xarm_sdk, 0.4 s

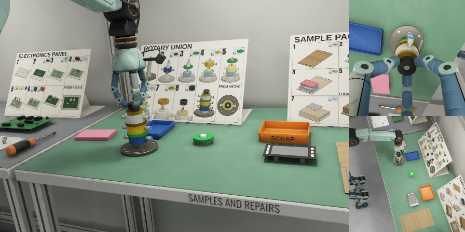R 536 -28 142, 0 0 -100, -95 31 0, 29, tips 0 -22 146, 18 12 146, -20 12 147. Camera -226 -483 352, 88 39 -28, 38 -92 -9
arm.set_servo_cartesian([536.4, -28.0, 141.9, -180.0, 0.1, -107.8])
arm.set_gripper_position(172)
arm.move_thumb(0.0, -21.9, 146.2)
arm.move_index(18.5, 11.8, 146.2)
arm.move_middle(-20.0, 11.9, 147.2)

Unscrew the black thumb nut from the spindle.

arm.set_servo_cartesian([536.9, -27.5, 139.9, -179.9, 0.1, -116.4])
arm.set_gripper_position(260)
arm.move_thumb(0.0, -28.7, 146.2)
arm.move_index(24.8, 14.9, 146.1)
arm.move_middle(-25.9, 14.9, 146.2)
